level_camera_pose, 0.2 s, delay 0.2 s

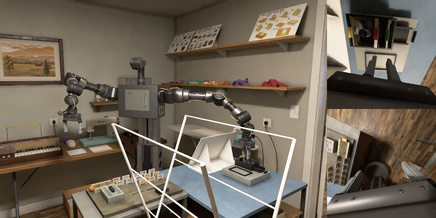R -608 360 1525, 0 100 0, -94 0 35, 110. L 580 555 1574, 1 100 0, 44 0 -90, 28. Base. Camera 1502, 0 14 99, 100 0 0
R348590631500600500406500535110 L645639643501600500544500410028 B500500500

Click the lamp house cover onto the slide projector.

R347590632500600500406500535110 L644638643501600500544500410028 B500500383
